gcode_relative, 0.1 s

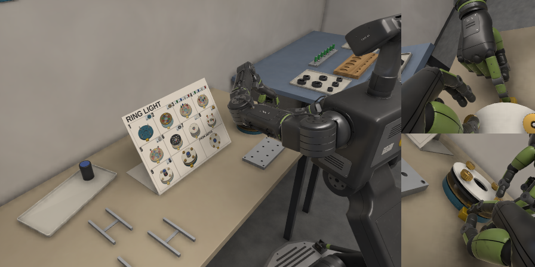R 414 -97 842, 27 19 -95, 78 54 33, 0, tips 33 78 94, 29 110 121, 5 40 64, -10 38 59, -22 38 55. L 504 -65 912, -1 0 -100, 47 88 -1, 23, tips 16 -35 121, 24 -72 125, 6 -73 125, -10 -41 64, -21 -39 59. Base. Camera -379 850 1614, 71 -44 -55, -54 -84 -2

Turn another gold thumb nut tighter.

T1 G91 G1 X0.5 Y0.1 Z-0.2
T2 G91 G1 X0.5 Y0.1 Z-0.3 A0.0 B0.0 C0.0 S56.9
T2 M100 (thumb) -0.3 4.3 0.0
T2 M100 (middle) 0.4 1.3 0.4
